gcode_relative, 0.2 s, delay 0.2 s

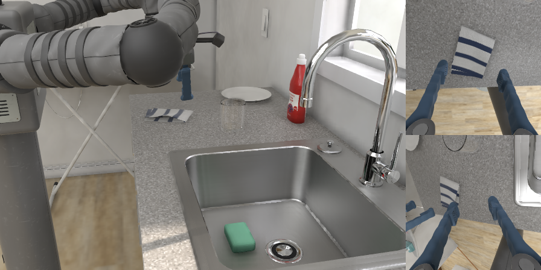R 479 -55 1085, 16 47 -87, -8 -87 -49, 60. L 474 190 1064, 12 -5 -99, -29 -96 1, 100. Camera 213 -1062 1373, 28 88 -39, 95 -30 0

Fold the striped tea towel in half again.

T2 G91 G1 X-3.3 Y5.0 Z-6.2 A-1.7 B3.0 C7.4 S78.8
